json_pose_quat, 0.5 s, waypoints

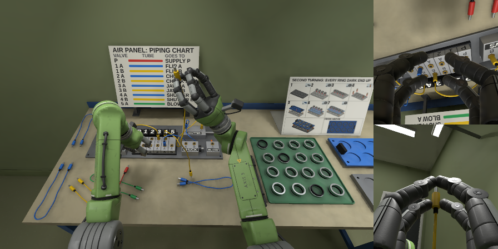R 508 4 502, 18 60 78, 93 -36 6, 0, tips 18 -5 147, 18 6 148, -18 12 147, -18 -13 147. L 551 188 159, 29 -10 -95, 34 94 0, 22, tips 18 19 146, 18 -19 147, -18 -19 146, -18 19 146. Base. Head 0 46. Camera 114 0 742, 70 0 -72, 0 -100 0
{"right": {"position": [0.508, 0.004, 0.502], "rotation": [0.525, -0.257, -0.208, -0.784], "gripper": 0.000, "thumb": [0.018, -0.005, 0.147], "index": [0.018, 0.006, 0.148], "middle": [-0.018, 0.012, 0.147], "ring": [-0.018, -0.013, 0.147]}, "left": {"position": [0.551, 0.188, 0.159], "rotation": [0.155, 0.171, 0.973, -0.026], "gripper": 0.022, "thumb": [0.018, 0.019, 0.146], "index": [0.018, -0.019, 0.147], "middle": [-0.018, -0.019, 0.146], "ring": [-0.018, 0.019, 0.146]}, "base": [0.000, 0.000, 0.000], "head": [0.000, 0.798]}

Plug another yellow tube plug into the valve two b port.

{"right": {"position": [0.515, 0.018, 0.491], "rotation": [0.525, -0.258, -0.208, -0.784], "thumb": [0.018, 0.001, 0.144], "index": [0.018, -0.004, 0.143], "middle": [-0.018, 0.003, 0.144], "ring": [-0.018, -0.004, 0.144]}}
